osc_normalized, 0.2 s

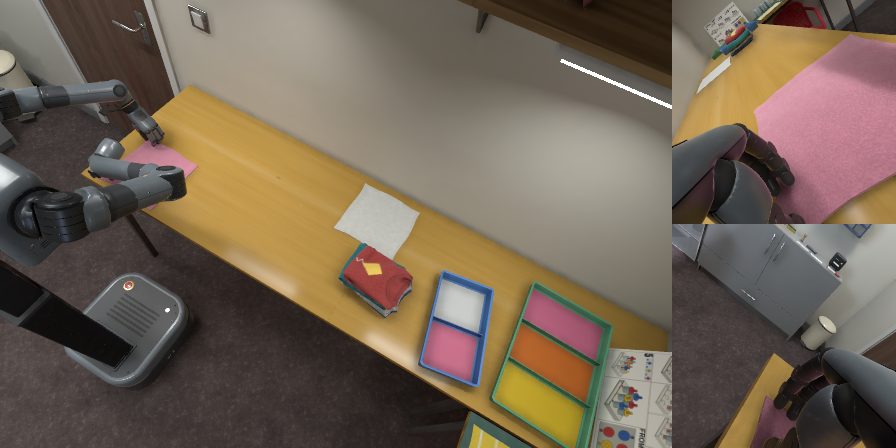R 377 177 845, 0 0 -100, 3 100 0, 27, tips 17 26 123, 26 70 124, 6 69 125, -15 69 121. L 600 167 844, 0 0 -100, 1 100 0, 28, tips 17 -25 124, 26 -69 125, 6 -69 124, -15 -69 121. Base. Camera -48 -911 2115, 48 16 -86, 48 -87 11

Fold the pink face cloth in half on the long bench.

[0.001, 0.004, -0.039, 0.000, 0.000, 0.000, 0.41, 0.000, 0.000, 0.000, 0.000, 0.000, 0.000, 0.000, 0.000, 0.000, 0.000, 0.000, 0.000, -0.003, -0.002, -0.033, -0.002, 0.004, -0.002, 0.42, 0.000, 0.000, 0.000, 0.000, 0.000, 0.000, 0.000, 0.000, 0.000, 0.000, 0.000, 0.000, 0.000, 0.000, 0.000]
